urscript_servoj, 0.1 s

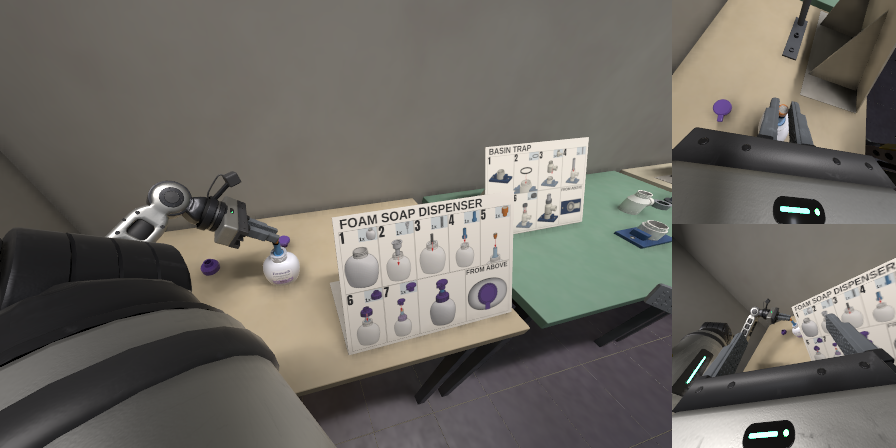R joints 19 26 3 136 -78 74 0, 323 -73 378, 12 99 -7, 90 -14 -40, 110. L joints -44 33 61 123 93 -73 134, 288 438 169, 69 -34 -64, -45 -89 0, 14. Torso joints 484. Base. Head 43 40. Camera 102 58 528, 56 53 -64, 68 -73 0
servoj([0.3393, 0.4519, 0.0556, 2.3820, -1.3571, 1.2964, 0.0019]) # right
rq_move(0) # right
servoj([-0.7695, 0.5842, 1.0590, 2.1381, 1.6260, -1.2720, 2.3452]) # left
rq_move(221) # left
set_torso([0.484])
set_base([0.000, 0.000, 0.0000])
set_head([0.7504, 0.6895])

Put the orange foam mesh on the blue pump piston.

servoj([-0.7676, 0.5739, 1.0423, 2.1321, 1.6153, -1.2626, 2.3309]) # left
rq_move(230) # left
set_base([0.000, 0.000, 0.0002])
